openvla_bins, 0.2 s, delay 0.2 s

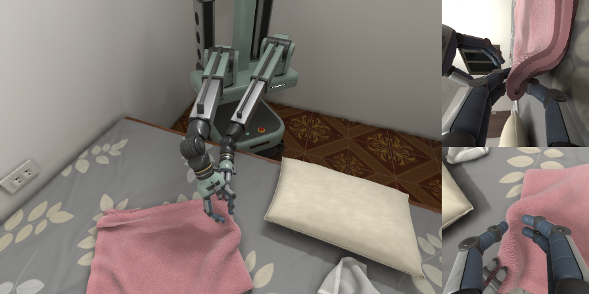R 14 218 715, 40 88 25, -83 46 -30, 22, tips 0 -20 146, 12 18 147, -12 18 147. L 10 183 806, -9 79 -61, 0 61 79, 6, tips 0 14 146, 12 -9 148, -12 -7 148. Camera 775, 1 -69 -73

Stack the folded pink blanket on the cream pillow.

122 123 126 128 128 128 63 128 126 128 128 131 128 128 130 128 128 128 128 128 128 128 0 128 128 128 128 128 128 128 128 128
